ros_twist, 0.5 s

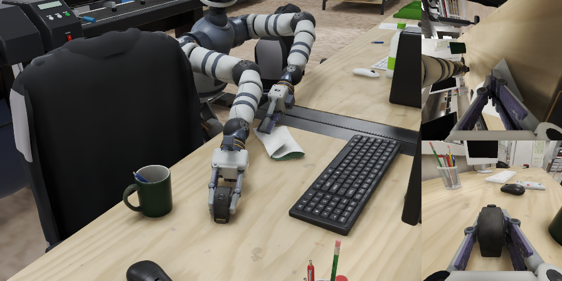R 541 -676 34, 39 -87 -31, -91 -41 0, 32. L 420 -265 18, 6 -89 -45, -3 45 -89, 0. Camera 982 -1301 594, -53 71 -46, 81 58 -4

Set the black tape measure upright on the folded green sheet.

right_twist: {linear: {x: -0.013, y: 0.034, z: 0.101}, angular: {x: 0.00, y: 0.00, z: 0.01}}
right_gripper: {position: 0.000}
left_twist: {linear: {x: -0.001, y: 0.001, z: 0.000}, angular: {x: 0.00, y: 0.01, z: 0.00}}
left_gripper: {position: 0.000}
